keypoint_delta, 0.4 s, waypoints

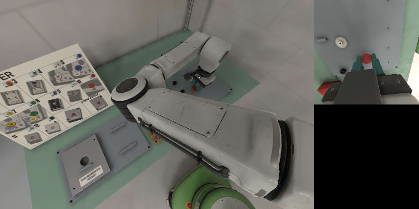R 205 502 341, 0 100 0, 56 0 -83, 30. Base. Head -34 64. Camera 542, 0 90 44, 100 0 0

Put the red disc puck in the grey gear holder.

R500514501503500495496500505 B500500500
